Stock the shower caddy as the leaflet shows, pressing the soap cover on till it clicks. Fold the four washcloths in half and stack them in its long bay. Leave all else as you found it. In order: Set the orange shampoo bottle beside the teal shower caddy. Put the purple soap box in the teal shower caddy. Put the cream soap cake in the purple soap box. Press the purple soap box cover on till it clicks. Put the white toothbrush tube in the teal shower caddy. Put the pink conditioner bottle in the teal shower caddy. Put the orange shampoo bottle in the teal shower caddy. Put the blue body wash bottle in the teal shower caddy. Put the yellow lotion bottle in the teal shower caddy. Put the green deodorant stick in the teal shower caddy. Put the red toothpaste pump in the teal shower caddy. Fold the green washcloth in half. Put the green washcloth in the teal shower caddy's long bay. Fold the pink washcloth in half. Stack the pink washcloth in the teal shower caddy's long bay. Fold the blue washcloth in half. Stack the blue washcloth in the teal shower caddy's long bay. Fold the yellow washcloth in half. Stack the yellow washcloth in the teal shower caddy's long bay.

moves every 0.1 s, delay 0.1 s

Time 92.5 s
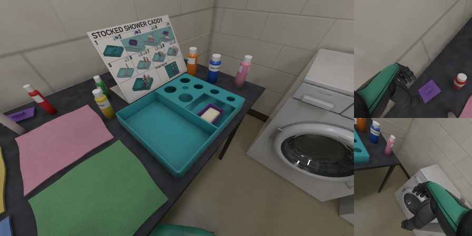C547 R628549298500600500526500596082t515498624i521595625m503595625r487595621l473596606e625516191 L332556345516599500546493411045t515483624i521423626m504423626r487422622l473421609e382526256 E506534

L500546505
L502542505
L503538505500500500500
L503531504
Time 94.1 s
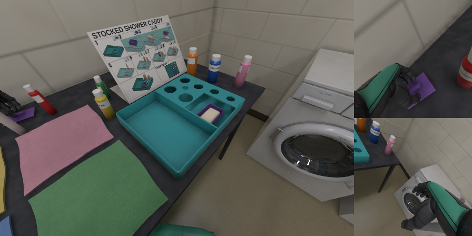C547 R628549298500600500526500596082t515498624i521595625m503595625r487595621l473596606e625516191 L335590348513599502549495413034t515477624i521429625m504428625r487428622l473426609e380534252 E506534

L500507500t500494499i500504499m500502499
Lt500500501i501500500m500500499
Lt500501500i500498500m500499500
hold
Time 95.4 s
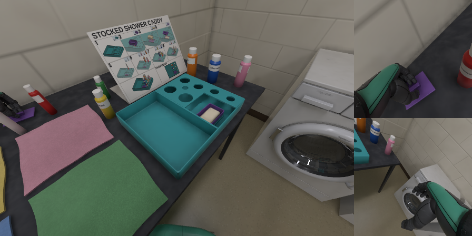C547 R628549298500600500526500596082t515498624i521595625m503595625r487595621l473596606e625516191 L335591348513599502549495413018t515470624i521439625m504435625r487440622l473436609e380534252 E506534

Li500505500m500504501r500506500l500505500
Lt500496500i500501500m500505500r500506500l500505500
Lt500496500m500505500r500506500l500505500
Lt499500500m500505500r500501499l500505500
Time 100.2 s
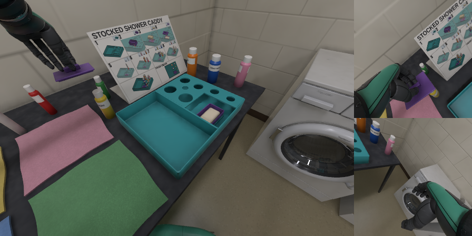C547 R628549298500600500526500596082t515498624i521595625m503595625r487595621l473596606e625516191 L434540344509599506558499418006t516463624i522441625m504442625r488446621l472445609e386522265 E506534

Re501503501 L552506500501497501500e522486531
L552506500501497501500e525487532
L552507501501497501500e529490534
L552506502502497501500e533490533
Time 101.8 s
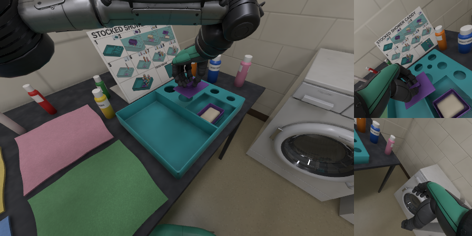C547 R628549298500600500526500596082t515498624i521595625m503595625r487595621l473596606e625516191 L521557342504599510565505424006t515463624i522441625m504442625r488446621l472445609e453509300 E506534

L539525496
L529527497
L519529498t500474489
L512527499e511524503
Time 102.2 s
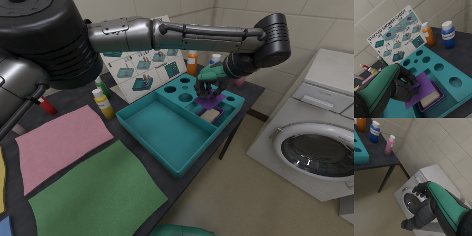C547 R628549298500600500526500596082t515498624i521595625m503595625r487595621l473596606e625516191 L535569341504599510565505424006t515463624i522442625m504442625r488446621l472445609e466515300 E506534

L509522499e508527504
L505513499
hold
hold
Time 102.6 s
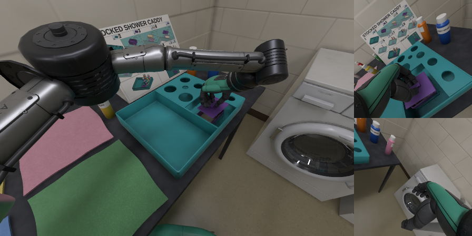C547 R628549298500600500526500596082t515498624i521595625m503595625r487595621l473596606e625516190 L537575341505599510565505424006t515463624i522442625m504442625r488446621l472445609e468521301 E506534

hold
hold
hold
L498503501500499499500
L496506501500498499500
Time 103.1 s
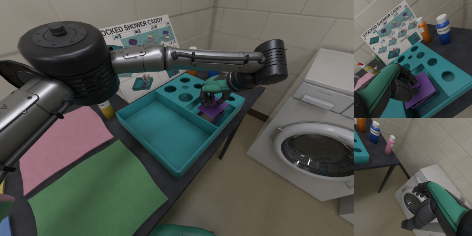C547 R628549298500600500526500596082t515498624i521595625m503595625r487595621l473596606e625516191 L537575341505599510565505424006t515463624i522442625m504442625r488446621l472445609e467522301 E506534

L496509501500497499500
L497509501500497499500
L499508500
L500507500e499510501
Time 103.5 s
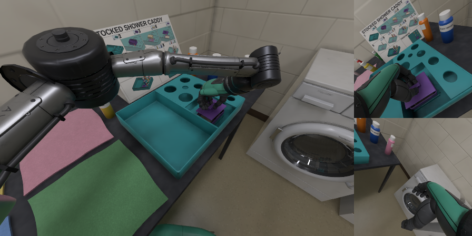C547 R628549298500600500526500596082t515498624i521595625m503595625r487595621l473596606e625516191 L536579341506599510568503427006t515463624i522442625m504442625r488446621l472445609e467524301 E506534

L500506500e499511501
L499505500e498510501
hold
hold
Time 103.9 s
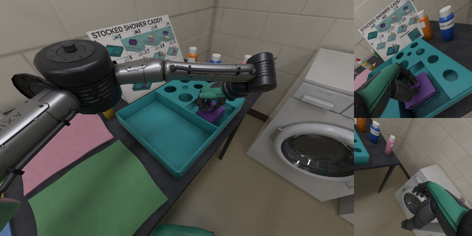C547 R628549298500600500526500596082t515498624i521595625m503595625r487595621l473596606e625516191 L536581341506599510568503427006t515463624i522442625m504442625r488446621l472445609e467528302 E506534

hold
L500501500
L500503499
L501504499
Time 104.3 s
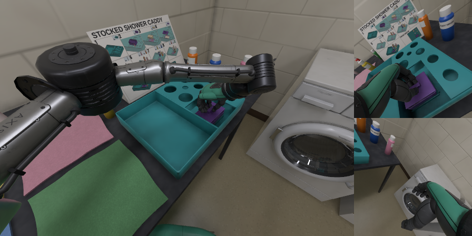C547 R628549298500600500526500596082t515498624i521595625m503595625r487595621l473596606e625516191 L536582341506599510568503427006t515464624i522442625m504442625r488446621l472445609e467528302 E506534

L500504500
L500503500
L500504500
L500505500
hold
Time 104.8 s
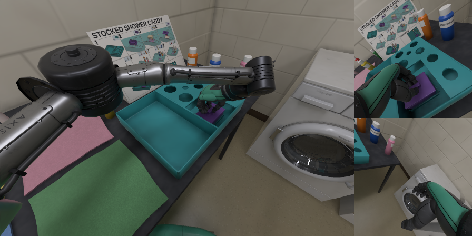C547 R628549298500600500526500596082t515498624i521595625m503595625r487595621l473596606e625516191 L536582342506599511568504427006t515464624i522442625m504443625r488447621l472445609e467529302 E506534

L500506500t501473488i497518492
hold
hold
L500506500
L500507500
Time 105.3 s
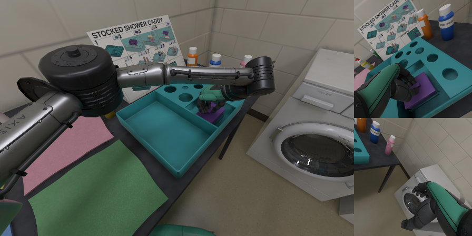C547 R628549298500600500526500596082t515498624i521595625m503595625r487595621l473596606e625516191 L536583342506599511568504427006t515463624i518442625m504443625r488447621l472445609e467529302 E506534

L500508500
L500508500
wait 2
L500509500
L500510500
L500511500t504471486i502515494r500502499
hold
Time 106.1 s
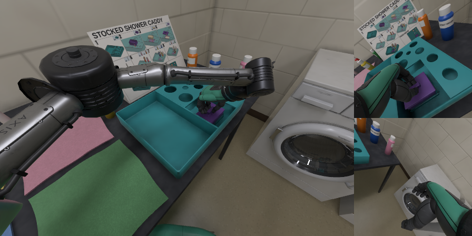C547 R628549298500600500526500596082t515498624i521595625m503595625r487595621l473596606e625517191 L536583342506599511568504427006t515463624i518442625m504443624r488447621l472445609e467529302 E506534

L500511500
hold
hold
L500512500500500499500
L501513500502500499500
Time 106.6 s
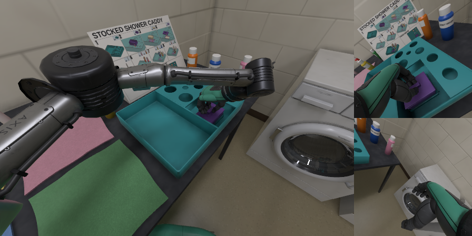C547 R628549298500600500526500596082t515498624i521595625m503595625r487595621l473596606e625517191 L536583342506599512568504427006t516463623i520442625m504442624r487447621l472445609e467529303 E506534

L501514500502500500500
L501514500501500500500e501510500
L501515501500500500500e500513500
Le500514500
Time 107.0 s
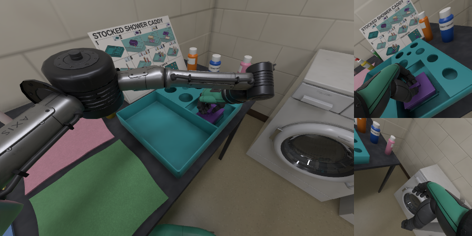C547 R628549298500600501526499596082t515498624i521595625m503595625r487595621l473596606e626517192 L536583342506599515568507427006t516462623i520441625m504442624r487446621l472445609e467531303 E506534

hold
hold
L501513501498499500500
L501510501497499500500
